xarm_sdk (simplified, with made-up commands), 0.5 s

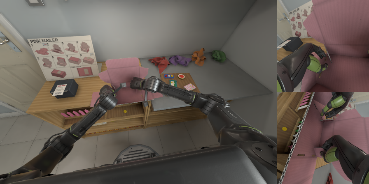R 529 -68 42, 57 -23 -79, 38 93 0, 0, tips 14 44 121, 20 57 124, 4 54 122, -10 43 56, -22 42 51. L 505 108 35, 39 -18 -90, -77 -59 -22, 25, tips 15 -26 124, 24 -65 125, 6 -67 125, -10 -40 66, -21 -39 59. Base. Head -8 52. Camera 96 -11 541, 61 -9 -79, -14 -99 0
right.set_servo_cartesian([529.3, -68.0, 42.1, 180.0, 38.3, 157.7])
right.set_gripper_position(0)
right.move_thumb(14.4, 43.9, 120.8)
right.move_index(19.8, 56.7, 123.9)
right.move_middle(3.9, 53.8, 122.3)
right.move_ring(-10.0, 43.3, 55.6)
right.move_little(-21.6, 41.6, 51.1)
left.set_servo_cartesian([505.1, 108.4, 34.9, -166.3, -21.6, -57.6])
left.set_gripper_position(220)
left.move_thumb(15.1, -26.4, 124.0)
left.move_index(23.5, -65.4, 124.9)
left.move_middle(6.4, -67.1, 124.9)
left.move_ring(-10.0, -40.1, 65.8)
left.move_little(-21.4, -38.6, 59.3)
base.move(0.0, 0.0, 0.0)
head.move(-8.1, 51.9)

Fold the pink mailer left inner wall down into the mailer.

right.set_servo_cartesian([528.8, -67.3, 39.3, 180.1, 38.0, 157.8])
right.move_thumb(21.4, 73.8, 103.8)
right.move_index(20.2, 38.6, 115.8)
right.move_middle(5.2, 38.9, 113.4)
right.move_ring(-10.1, 43.6, 55.3)
right.move_little(-21.2, 41.2, 51.5)
left.set_servo_cartesian([502.6, 117.9, 35.6, -169.7, -22.5, -55.4])
left.set_gripper_position(231)
left.move_thumb(15.1, -26.9, 124.0)
left.move_index(23.9, -67.4, 124.9)
left.move_ring(-10.1, -40.0, 65.7)
left.move_little(-20.9, -38.6, 59.1)
base.move(0.1, 0.2, 0.0)
